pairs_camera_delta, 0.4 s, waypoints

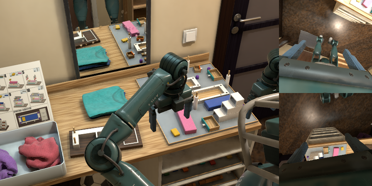R 428 62 1234, -6 80 60, -89 23 -40, 110. L 95 85 1080, 1 76 65, 89 -31 34, 110. Base. Camera 1205, -1 -76 -65

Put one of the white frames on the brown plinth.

R: position x=+0 y=-5 z=-3 rotation rx=+3.4 ry=+2.3 rz=-3.0 | L: position x=+0 y=+0 z=+0
